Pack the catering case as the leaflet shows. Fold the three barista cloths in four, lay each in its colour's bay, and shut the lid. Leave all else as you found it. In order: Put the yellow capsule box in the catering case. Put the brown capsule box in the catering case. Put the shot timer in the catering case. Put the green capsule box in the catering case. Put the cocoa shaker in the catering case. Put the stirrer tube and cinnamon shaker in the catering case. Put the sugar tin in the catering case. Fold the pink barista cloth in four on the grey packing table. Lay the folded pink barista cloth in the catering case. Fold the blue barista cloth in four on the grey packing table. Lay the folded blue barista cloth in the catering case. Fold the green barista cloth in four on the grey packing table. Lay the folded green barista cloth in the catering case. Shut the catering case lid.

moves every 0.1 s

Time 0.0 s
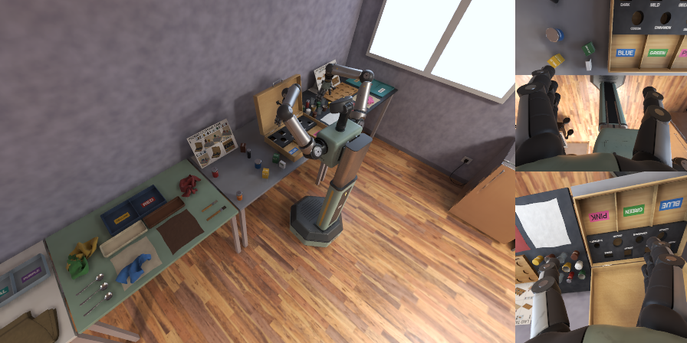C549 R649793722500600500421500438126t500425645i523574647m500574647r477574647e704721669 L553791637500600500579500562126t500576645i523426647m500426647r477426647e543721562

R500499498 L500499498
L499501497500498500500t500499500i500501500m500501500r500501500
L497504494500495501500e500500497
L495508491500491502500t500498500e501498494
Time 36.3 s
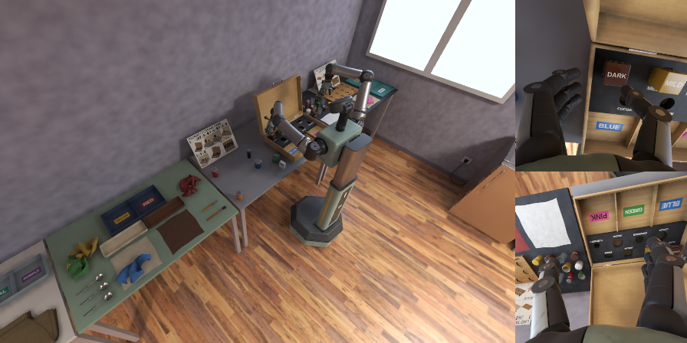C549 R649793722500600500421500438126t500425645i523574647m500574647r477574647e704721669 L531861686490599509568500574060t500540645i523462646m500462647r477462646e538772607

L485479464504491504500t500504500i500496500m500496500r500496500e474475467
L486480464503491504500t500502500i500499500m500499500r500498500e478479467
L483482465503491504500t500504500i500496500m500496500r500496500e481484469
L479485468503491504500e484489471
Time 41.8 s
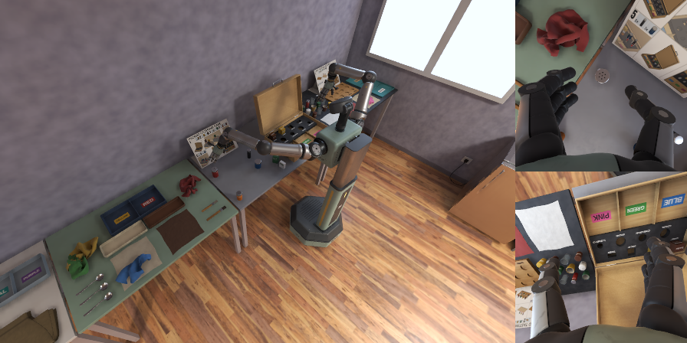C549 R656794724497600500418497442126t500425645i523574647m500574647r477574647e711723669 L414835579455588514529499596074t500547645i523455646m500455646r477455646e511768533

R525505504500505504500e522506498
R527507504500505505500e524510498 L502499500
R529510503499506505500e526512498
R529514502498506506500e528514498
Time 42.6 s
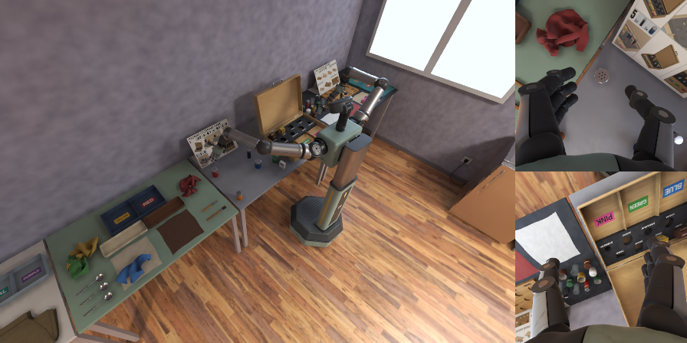C549 R677806725479598497412479457126t500425645i523574647m500574647r477574647e737736666 L414835580455588514529499596074t500547645i523455646m500455646r477455646e511768533

R513531492495504509500e527531501
R507535490495503510500e527536502
R499536488495502511500e524539503
R491536486493502512500
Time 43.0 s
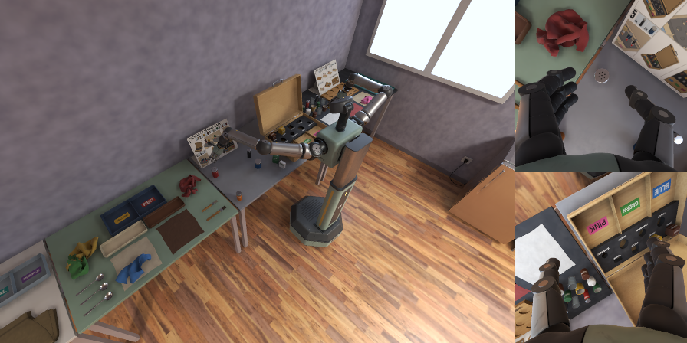C549 R679821721464593490414463464126t500425645i523574647m500574647r477574647e750752666 L414835580455588514529499596074t500547645i523455646m500455646r477455646e511768533

R483533486492503512500
R476529487491504512500e510547511
R469526487490504512500e504549514
R463522487489504511500e498550517
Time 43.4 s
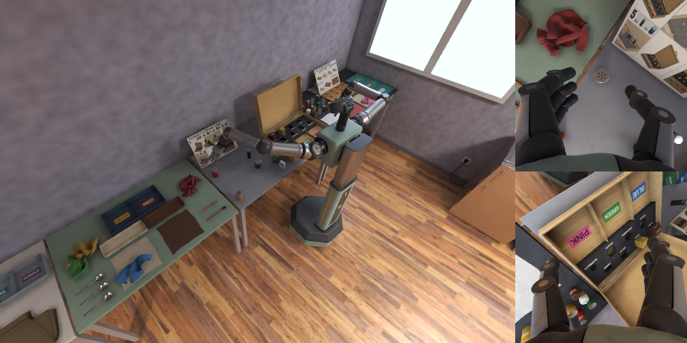C549 R668834716447583480421444475126t500425645i523574647m500574647r477574647e755773671 L414835580455588514529499596074t500547645i523455646m500455646r477455646e511768533

R457519485488503511500e492550519
R450516482488502510500e486549520
R445511479488500509500e479546522
R441506475488498509500e472543524
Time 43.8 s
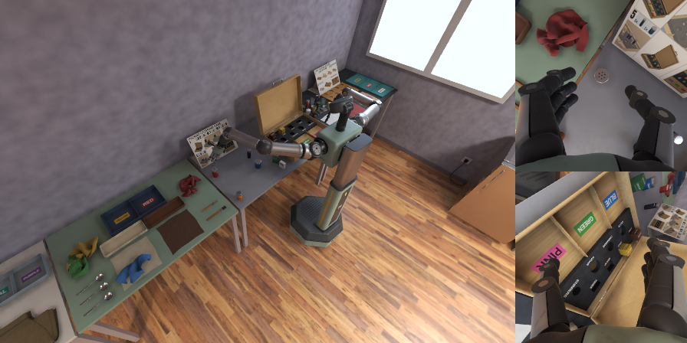C549 R646841708435569468430429489126t500425645i523574647m500574647r477574647e749793679 L414835580455588514529499596074t500547645i523455646m500455646r477455646e511769533

R438501472489496507500e465538525
R436497467490494506500e459532526
R436492463491492505500e454526526
R436488457492491503500e448520525
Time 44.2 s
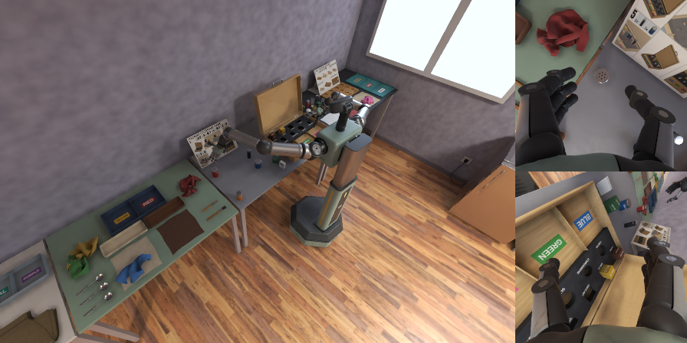C549 R618840693434557451437422495126t500425645i523574647m500574647r477574647e731807690 L414835580455588514529500596074t500547645i523455646m500455646r477455646e511768533

R440485454494490501500e446513523
R443483449495489500500e442506522
R448483446497489498500e440499519
R454483443499489497500e440492515
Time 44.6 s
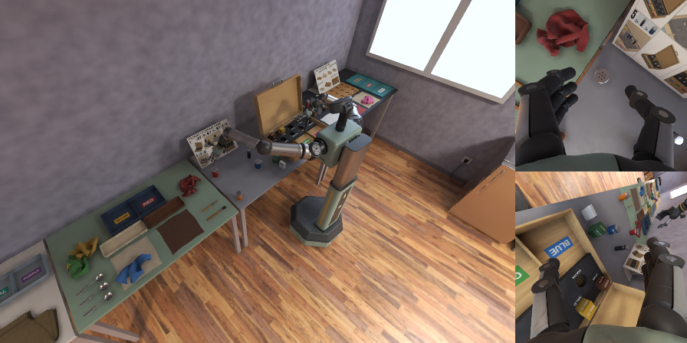C549 R593833671444553437437423491126t500425645i523574647m500574647r477574647e706810699 L414835580455588514529499596074t500547645i523455646m500455646r477455646e511768533

R460484441501488496500e439487511
R466486441503488495500e439481507
R472489442505489495500e441476504
R479492443507490494500e444473499
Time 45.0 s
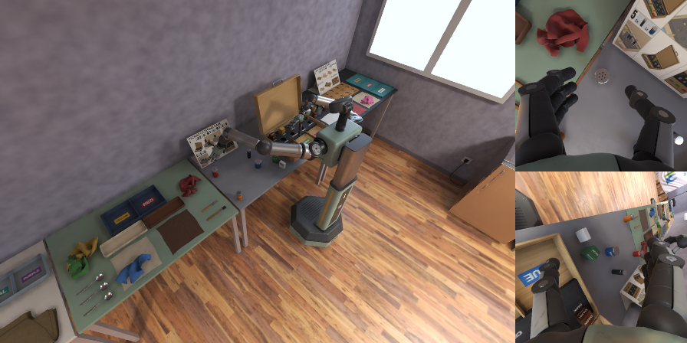C549 R577828644460560431434429476126t500425645i523574647m500574647r477574647e679802702 L414836579455588514529499596074t500547645i523455646m500455646r477455646e511768533

R485496445508491493500e447470494
R490500448510491493500e449465490
R494504452511492493500e452465486
R498507458512493493500e455466482
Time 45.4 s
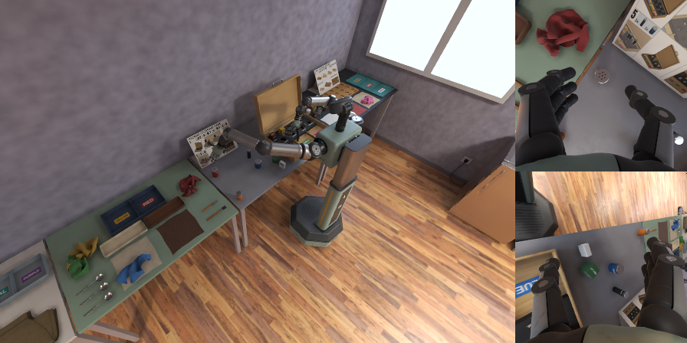C549 R572829621477573436431441457126t500425645i523574647m500574647r477574647e657788698 L414836579455588514529499596074t500547645i523455646m500455646r477455646e511769533

R501510463513494493500e458466479
R503513468514495494500e462466477
R505516473514496494500e466468475
R506516479514497495500e470469474
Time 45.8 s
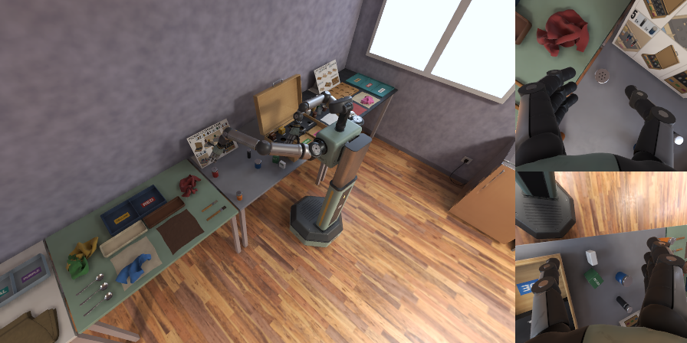C549 R573835607489587452430459441126t500425645i523574647m500574647r477574647e640773688 L414835579455588514529499596074t500547645i523455646m500455646r477455646e511768533

R507517484514498496500e474473473
R507516489514498496500e476474472
R507516493513499496500e479477473
R506515496513499497500e482479474
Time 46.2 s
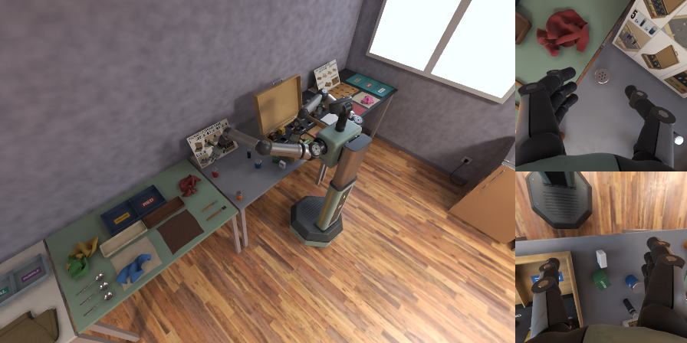C549 R576843602496596471430477433126t500425645i523574647m500574647r477574647e630761676 L414835579455588514529499596074t500547645i523455646m500455646r477455646e511768533

R506514498512499498500e484482474
R506513500511500499500e487484477
R506511502510500499500e489486478
R506510504509500499500e490489480
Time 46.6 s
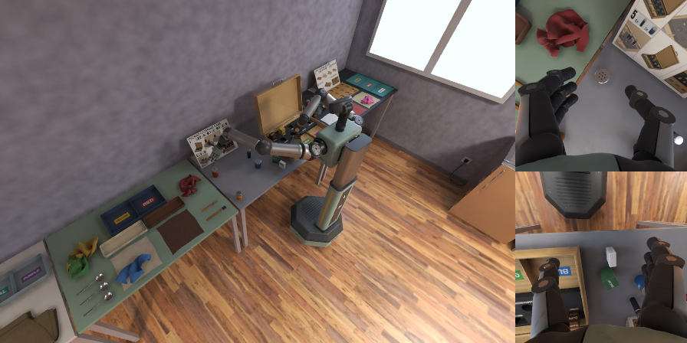C549 R578849603499599487430490429126t500425645i523574647m500574647r477574647e625754666 L414835579455588514529499596074t500547645i523455646m500455646r477455646e511768533

R504508504508501499500e492491482
R503506504507500499500e493493485
R503505503505500500500e494495488
R503503502504500500500e496496492
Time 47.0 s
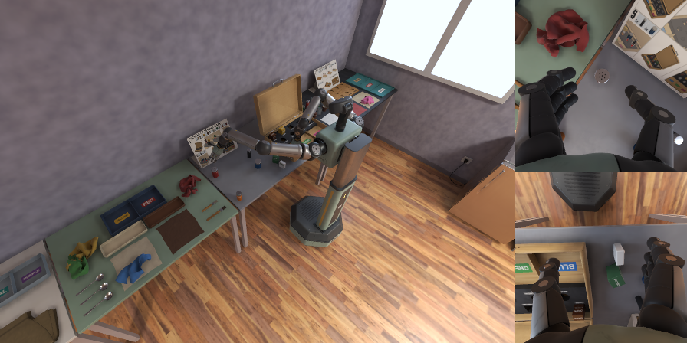C549 R578853605500600498430498429126t500425645i523574647m500574647r477574647e622750660 L414835579455588514529499596074t500547645i523455646m500455646r477455646e511768533

R503501502e497498494
R502500501
hold
hold
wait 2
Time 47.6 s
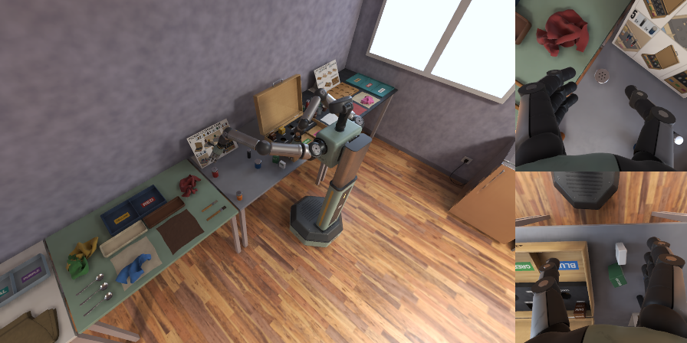C549 R579853605500600500430500429126t500425645i523574647m500574647r477574647e622750659 L414835580455588514529499596074t500547645i523455646m500455646r477455646e511768533

hold
R503499499
hold
hold
hold
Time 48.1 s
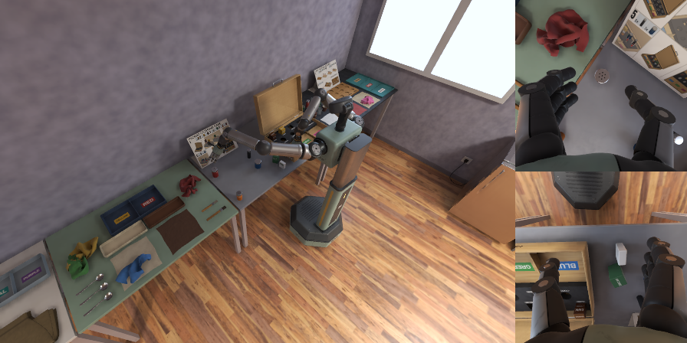C549 R579853605500600500430500429126t500425645i523574647m500574647r477574647e622750659 L414835579455588514529499596074t500547645i523455646m500455646r477455646e511768533

B504504500
R502499500 B513513500
B523523500
B531531500
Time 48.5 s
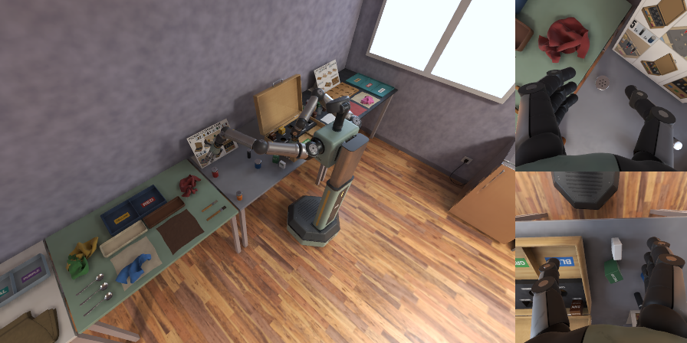C549 R570853606500600500430500429126t500425645i523574647m500574647r477574647e615750659 L405835581455588514529499596074t500547645i523455646m500455646r477455646e504768534

B533533500
B529529500
B519519500
L510489498500500501500 B508508500
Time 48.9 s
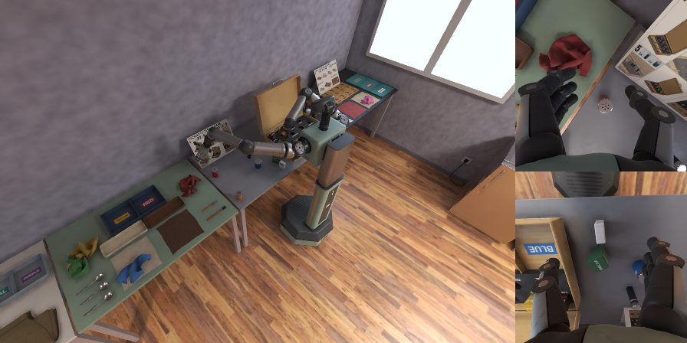C549 R553854608501600500430500429126t500425645i523574647m500574647r477574647e598750662 L387837583456589514529499596074t500547645i523455646m500455646r477455646e487768535

L511490499
hold
hold
hold
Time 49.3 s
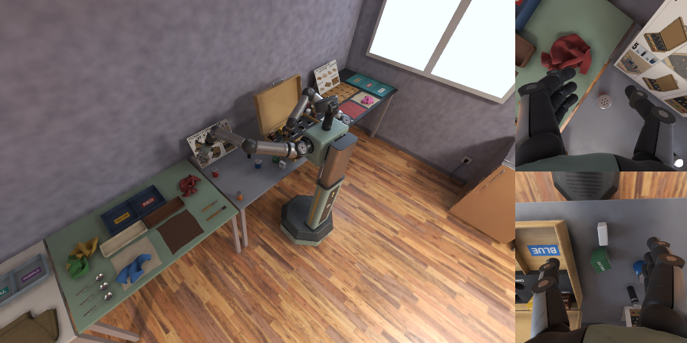C549 R556853608500600500430500429126t500425645i523574647m500574647r477574647e598750662 L390834583455588514529500596074t500547645i523455646m500455646r477455646e487768536

hold
hold
hold
hold
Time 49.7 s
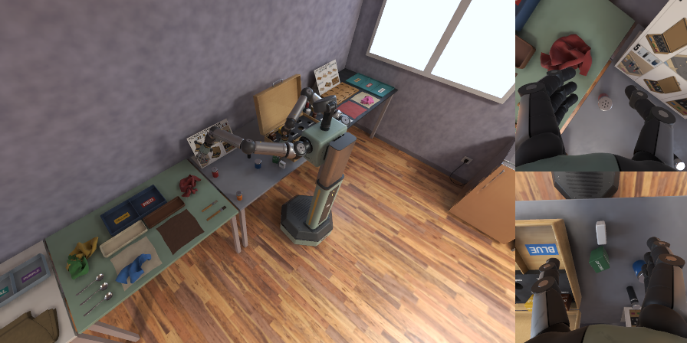C549 R555853608500600500430500429126t500425645i523574647m500574647r477574647e597750662 L389835582455588514529500596074t500547645i523455646m500455646r477455646e486768536

hold
R500502500t500502500i500498500m500498500r500498500
R500505500t500504502i500498501m500498501r500498501
R501509499t500514504i500493502m500493502r500493502
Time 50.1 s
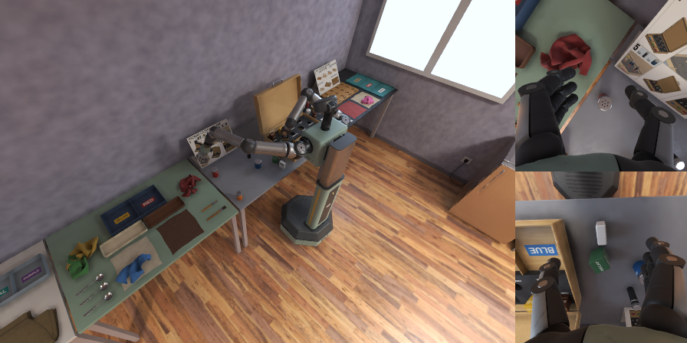C549 R554855608500600500430500429126t500427646i523572647m500572647r477572647e597750662 L389835583455588514529500596074t500547645i523455646m500455646r477455646e487768536

R502511499t500502500i500498500m500498500r500498500
R502512499t500503498i500495499m500495499r500495499
R502512499t500502497i500494498m500494498r500494498
R502512500t500507498i500491499m500491499r500491499
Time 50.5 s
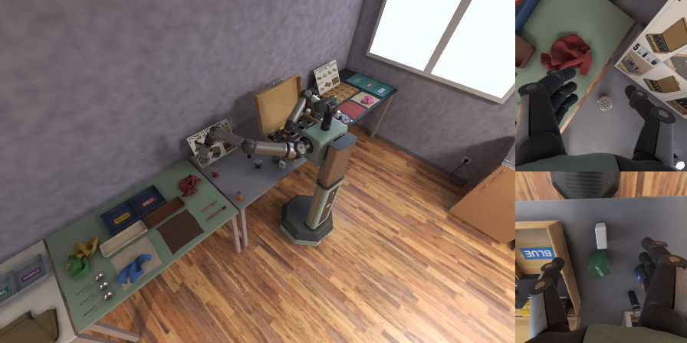C549 R555860608500600500430500429114t500433645i523564647m500564647r477564647e595754661 L389835583455588514529500596074t500547645i523455646m500455646r477455646e487768536

R501513500t500509499i500490499m500490499r500490499
R501513499t500509500i500490500m500490500r500490500
R502511499t500507500i500495500m500495500r500495500
R502512500t500506500i500494500m500494500r500494500
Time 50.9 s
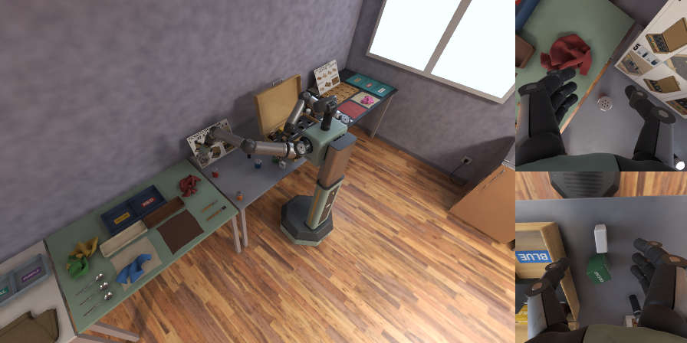C549 R554866608500600500430500429095t500442645i523555646m500555646r477555646e593757661 L389835583455588514529500596074t500547645i523455646m500455646r477455646e487768536

R501513500t500507500i500493500m500493500r500493500
R501514499t500507499i500490500m500490500r500490500
R501514499t500508499i500489500m500489500r500489500
R502513499t500508500i500489500m500489500r500489500e495506496
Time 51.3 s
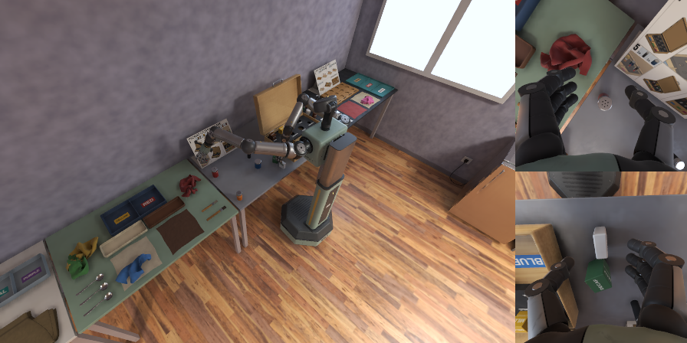C549 R554872608500600500430500429077t500450645i523544646m500544646r477544646e591762661 L389835583455588514529500596074t500547645i523455646m500455646r477455646e487768536

R502513500t500508500i500494500m500494500r500494500
R502516500t500508500i500495500m500495500r500495500
R502519499t500508500i500495500m500495500r500495500
R501519499t500508500i500495500m500495500r500495500
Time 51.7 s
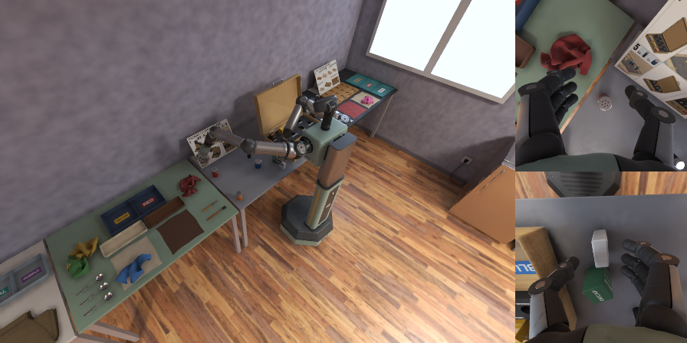C549 R555880608500600500430500429063t500458645i523538646m500538646r477538646e589766660 L389835583455588514529500596074t500547645i523455646m500455646r477455646e486768536

R501519499t500510500i500495500m500495500r500495500
R501515499t500505500i500495500m500495500r500495500
R502509500t500505500i500495500m500495500r500495500e498512501
R502504500t500503500i500498500m500498500r500498500e500509502
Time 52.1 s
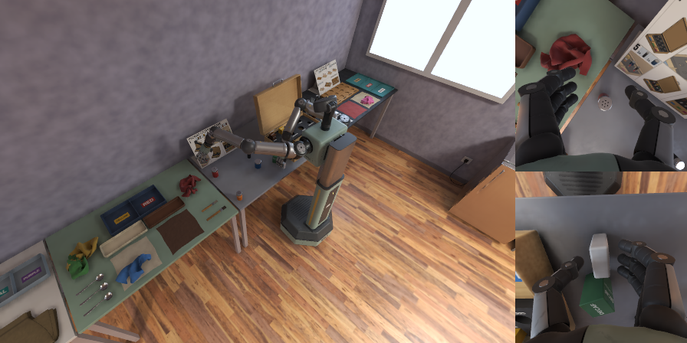C549 R555886607500600500430500429051t500464645i523532646m500532646r477532646e588771659 L389835582455588514529500596074t500547645i523455646m500455646r477455646e487768536

Rt500511498i500495499m500495499r500495499
Rt500501500i500499500m500499500r500499500
Rt500503500i500498500m500498500r500498500
hold
Rt500504500i500496500m500496500r500496500
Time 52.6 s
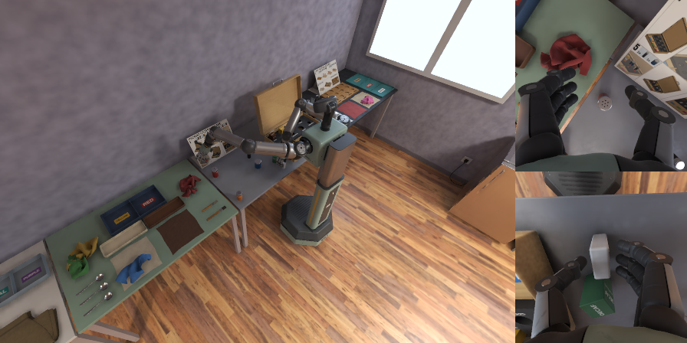C549 R555886607500600500430500429044t500469645i523530646m500530646r477530646e588772660 L389835583455588514529500596074t500547645i523455646m500455646r477455646e487768536

Rt500505500i500496500m500496500r500496500
Ri500496500m500496500r500496500
Rt500504500i500496500m500496500r500496500
Rt500504500i500496500m500496500r500496500
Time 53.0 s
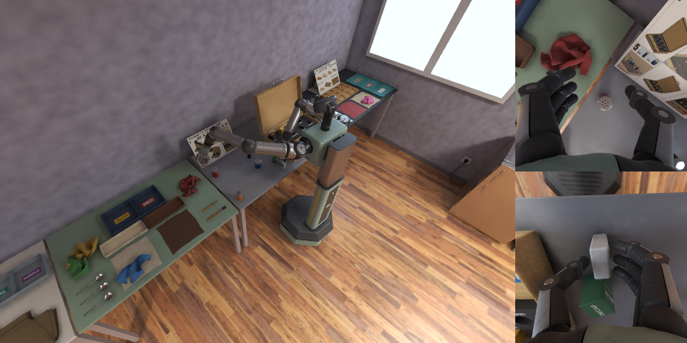C549 R555886607500600500430500429034t500474645i523525646m500525646r477525646e588772660 L389835583455588514529500596074t500547645i523455646m500455646r477455646e487768536

Rt500504500i500496500m500496500r500496500
Rt500504500i500496500m500496500r500496500
Rt500504500i500496500m500496500r500496500
Rt500504500i500496500m500496500r500496500
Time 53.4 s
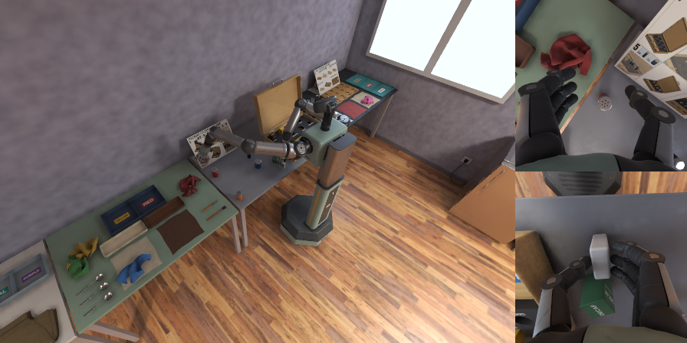C549 R555886607500600500430500429026t500478645i523521646m500521646r477521646e588772660 L389835583455588514529500596074t500547645i523455646m500455646r477455646e487768536

Rt500504500i500496500m500496500r500496500
Rt500499500i500496500m500496500r500496500
Rt500502499i500499500m500499500r500499500
Rt500507497i500498499m500498499r500498499
Rt500513496i500497499m500497499r500496499
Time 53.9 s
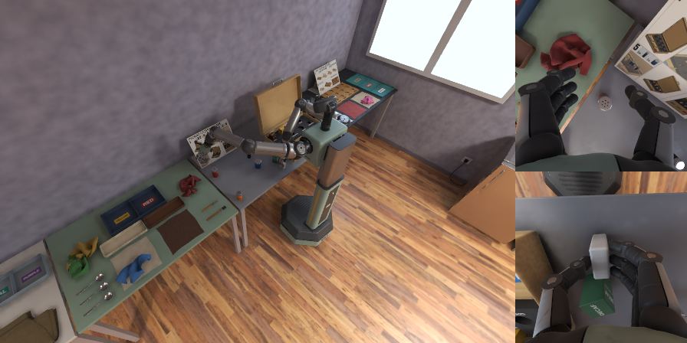C549 R555886607500600500430500429023t500479644i523519646m500519646r477519646e588772660 L389835583455588514529500596074t500547645i523455646m500455646r477455646e487768536

Rt500514495i500495498m500495498r500495498
Rt500512496i500494498m500494498r500494498
R501497500m500493498r500493498
R501490500
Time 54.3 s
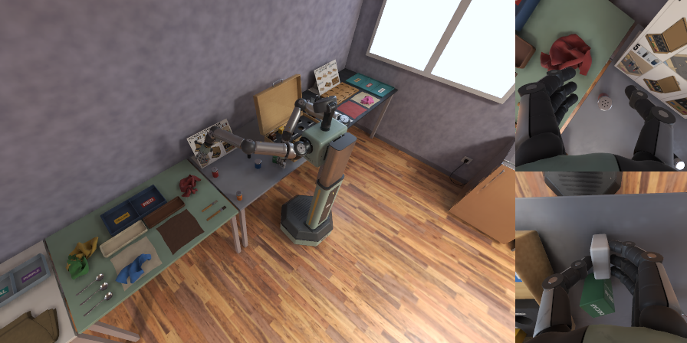C549 R555885607500600500430500429022t500480644i523519646m500519646r477519646e588772660 L389835583455588514529500596074t500547645i523455646m500455646r477455646e487768536

R502480500
R502468500
R502458500
R502455501
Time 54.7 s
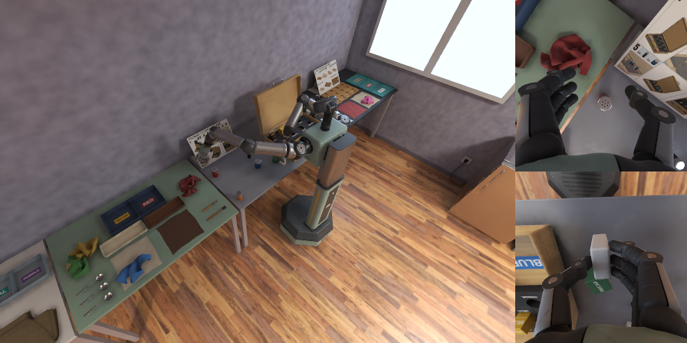C549 R555870608500600500430500429022t500480644i523519646m500519646r477519646e591764662 L389835583455588514529500596074t500547645i523455646m500455646r477455646e487768536

R502459503e511474502
R504468509500498500500e512477505
R508477516500495500500
R512487525500492500500
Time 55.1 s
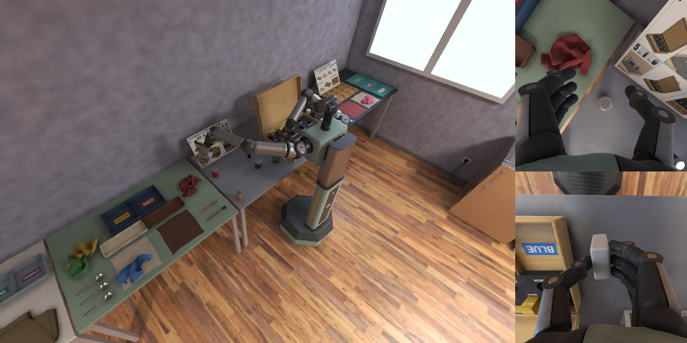C549 R557858613500600500433499425022t500480644i523519646m500519646r477519646e597754666 L389835582455588514529500596074t500547645i523455646m500455646r477455646e486768536

R515495533500489500500
R517499538500488500500
R517499539500488500500
R516498540501488499500
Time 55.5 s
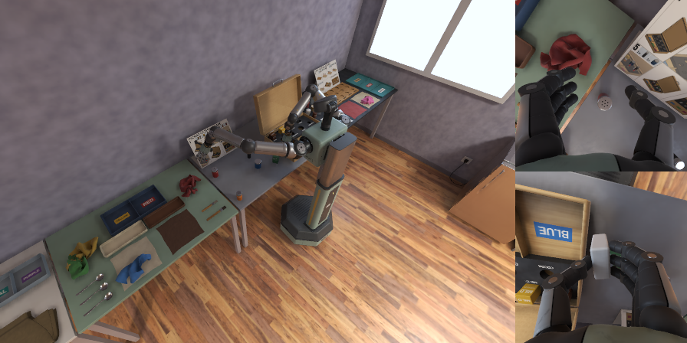C549 R563857630500600499448499415022t500480644i523519646m500519646r477519646e608752677 L389835583455588514529500596074t500547645i523455646m500455646r477455646e486768536

R516496539501488500500e528492517
R517497540500488500500e531492518
R518498541500488500500
R518498543500488500500
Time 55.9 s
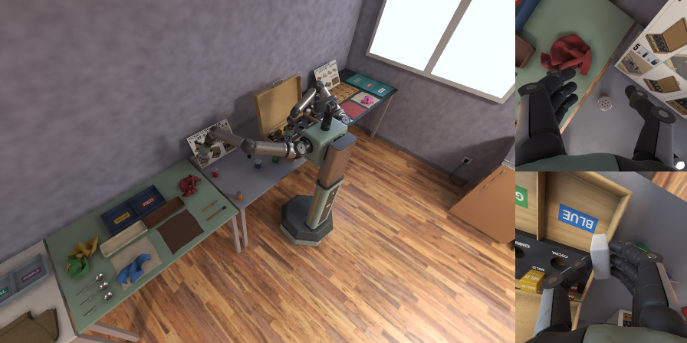C549 R570856648500600500465499406022t500480644i523519646m500519646r477519646e622749686 L389835582455588514529500596074t500547645i523455646m500455646r477455646e487768536

R517499542500488500500
R516499541501488500500
R516498540501488500500e525496508
R517498539501488500500
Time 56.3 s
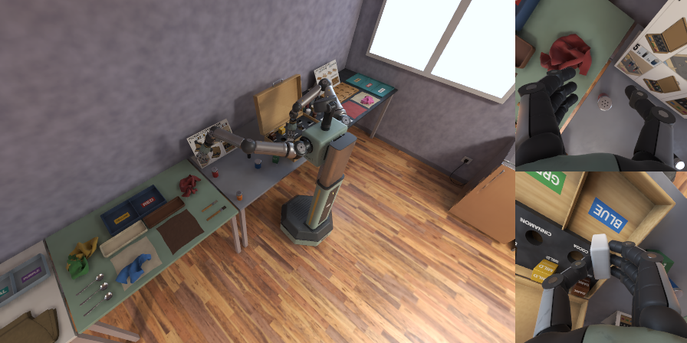C549 R576856666500600500482500402022t500480644i523519646m500519646r477519646e636748692 L389835583455588514529500596074t500547645i523455646m500455646r477455646e487768536

R518499538500488500500
R517498540500488500500
R516497540501488500500
R516497541501488500500
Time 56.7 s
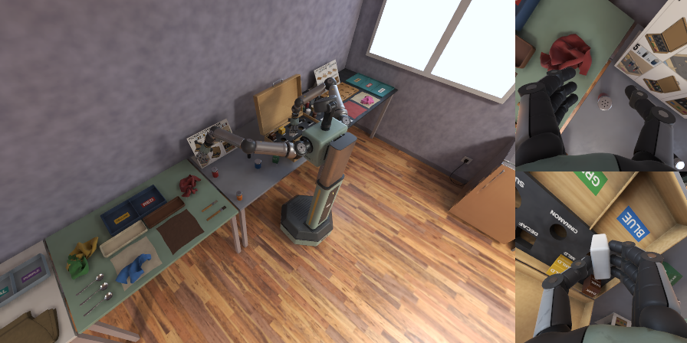C549 R583856684500600500501500400022t500480644i523519646m500519646r477519646e647748695 L389835583455588514529500596074t500547645i523455646m500455646r477455646e486768536

R517496541500488500500e521508508
R517496539500488500500e521514510
R518497539501488500500e519514508
R518499538501488500500
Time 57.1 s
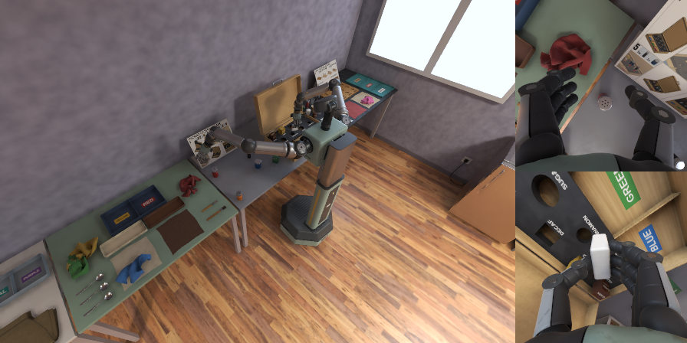C549 R590855702500600500519500402022t500480644i523519646m500519646r477519646e658752699 L389835583455588514529500596074t500547645i523455646m500455646r477455646e486768536

R518498539501487500500
R518498540501488500500e511510504
R518500540500488500500e508512505
R518501541500488500500
